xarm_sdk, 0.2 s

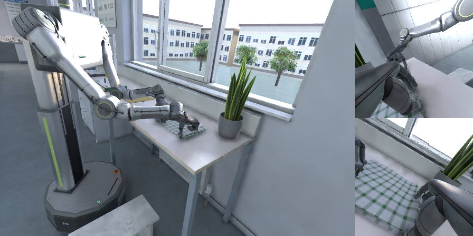R 766 -78 879, 4 24 -97, 67 71 20, 62, tips 17 0 148, 18 108 149, 8 52 89, -12 48 78, -25 46 71. L 565 58 877, -3 -43 -90, -58 74 -34, 30, tips 18 -32 148, 25 -79 149, 5 -79 149, -15 -80 145, -32 -83 130. Camera 738 -1000 1380, -4 91 -41, 99 8 9
right.set_servo_cartesian([765.7, -77.7, 879.4, 168.3, -7.5, 138.4])
right.set_gripper_position(460)
right.move_thumb(17.2, 0.4, 147.5)
right.move_index(18.3, 107.7, 148.9)
right.move_middle(7.7, 52.1, 88.6)
right.move_ring(-11.6, 48.2, 78.2)
right.move_little(-25.1, 46.1, 71.0)
left.set_servo_cartesian([564.7, 58.2, 876.7, -159.5, -15.8, -148.0])
left.set_gripper_position(222)
left.move_thumb(17.8, -31.7, 147.9)
left.move_index(24.7, -79.1, 149.0)
left.move_middle(4.7, -79.4, 148.7)
left.move_ring(-14.8, -80.4, 144.7)
left.move_little(-32.5, -82.9, 129.9)

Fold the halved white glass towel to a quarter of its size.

right.set_servo_cartesian([768.8, -79.5, 879.0, 168.1, -7.5, 138.5])
right.set_gripper_position(441)
right.move_thumb(16.2, 3.4, 147.5)
right.move_index(18.4, 107.0, 149.3)
right.move_middle(7.7, 52.1, 88.7)
right.move_ring(-11.7, 48.3, 78.2)
right.move_little(-25.1, 46.6, 70.7)
left.set_servo_cartesian([564.3, 58.9, 874.1, -159.5, -15.8, -148.0])
left.set_gripper_position(261)
left.move_thumb(16.9, -26.1, 148.7)
left.move_index(24.7, -79.3, 149.0)
left.move_middle(4.7, -79.6, 148.8)
left.move_ring(-14.8, -79.8, 144.8)
left.move_little(-32.5, -82.7, 129.9)
